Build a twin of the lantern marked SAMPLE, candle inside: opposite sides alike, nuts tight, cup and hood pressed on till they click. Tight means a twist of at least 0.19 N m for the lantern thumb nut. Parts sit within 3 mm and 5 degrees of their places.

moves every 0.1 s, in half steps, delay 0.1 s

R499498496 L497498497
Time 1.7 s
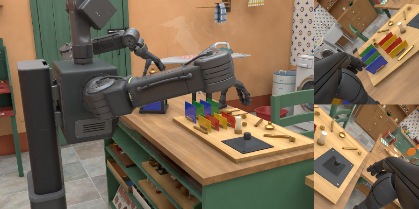C515 R563584557500600500593500536080t513490603i518589604m503589605r489590602l476588586e533539472 L493573652500600500407500464080t513510603i518411604m503410605r489410602l476412586e399547659

R499494498 L497494497
R499484498e501486502 L497484497e500482500
R497470499e501470502 L497470499e500468500
R497452497e500454500 L497452499e500450500
R497438497e500444500 L497438497e499434498
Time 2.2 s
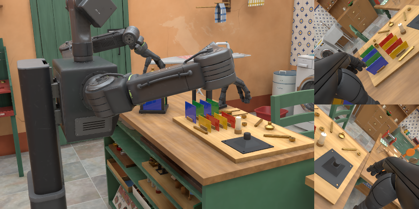C515 R563581557500600500593500536080t513490603i518589604m503589605r489590602l476588586e533537472 L493570652500600500407500464080t513510603i518411604m503410605r489410602l476412586e399545659

R499430496e500440500 L497430497e499426496
R499434496e501440502 L497434497e499430498
R499438496e501440502 L497436499e499434498
R499438498e501442502 L497438499e500436500
R499438498e501440502 L497436499e500436500
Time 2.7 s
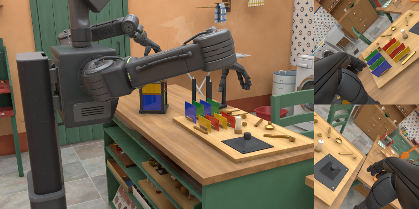C515 R563568557500600500593500536080t513490603i518589604m503589605r489590602l476588586e533525472 L493557652500600500407500464080t513510603i518411604m503410605r489410602l476412586e399532658

R497438499e501440502 L497438497e500436500
R497440497e501440502 L497440497e502438499
R497442497e501442502 L497442497e502440499
R499446496e501446502 L497444497e502444499
R499454498e503452501 L497454497e503454501
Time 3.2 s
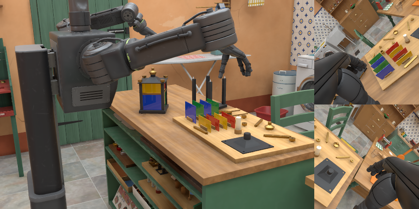C515 R563556557500600500593500536080t513490603i518589604m503589605r489590602l476588586e533513472 L493545652500600500407500464080t513510603i518411604m503410605r489410602l476412586e399520658

R499470498e503464501 L497470497e501470502
Le501484502
hold
L497496499
R499496496
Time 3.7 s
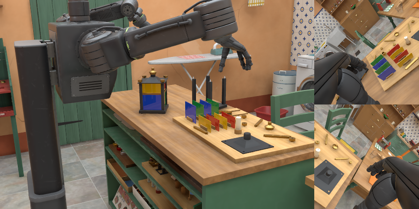C515 R563552557500600500593500536080t513490603i518589604m503589605r489590602l476588586e533506472 L493541652500600500407500464080t513510603i518411604m503410605r489410602l476412586e399514659

hold
L497498497
B500501499
B499504494
B497510485
B494517474
